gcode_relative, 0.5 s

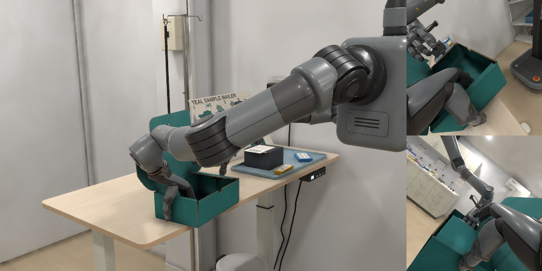R 559 97 992, -9 57 -81, -13 80 58, 96, tips 17 -13 121, 29 106 123, 6 107 125, -18 107 121. L 534 269 904, 0 6 -100, 2 100 6, 62, tips 17 -7 123, 27 -86 125, 6 -86 125, -16 -86 121. Base. Camera -394 1074 1392, 70 -69 -21, -71 -71 -3

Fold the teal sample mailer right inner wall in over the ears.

T1 G91 G1 X0.4 Y-2.8 Z-3.9 A-1.3 B-0.4 C0.0 S79.8
T1 M100 (thumb) -0.3 -1.6 -0.2
T1 M100 (index) -1.6 -18.8 0.7
T1 M100 (middle) 0.0 -20.8 0.0
T1 M100 (ring) 2.0 -19.7 0.0
T2 G91 G1 X0.0 Y0.0 Z0.0 A0.0 B0.0 C0.0 S66.0
T2 M100 (middle) 0.0 -1.0 -0.7
